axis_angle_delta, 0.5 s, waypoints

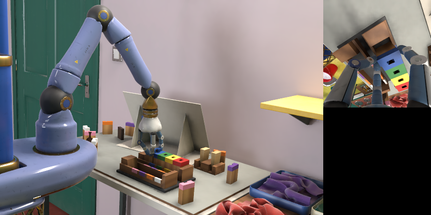R 408 -124 94, 5 -1 -100, 52 -85 3, 35, tips 0 -8 146, 51 31 150, -7 4 146. Base. Camera -635 -1109 574, 73 65 -20, 68 -74 6

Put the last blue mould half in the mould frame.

position: 0.1 -0.5 -0.7; rotation: -0.14 -0.99 -0.09 0.1; gripper: 2.0; thumb: 0.0 0.3 -0.1; index: -0.9 -0.5 0.1; middle: 0.4 0.0 -0.2
base: 0.0 0.0 0.0
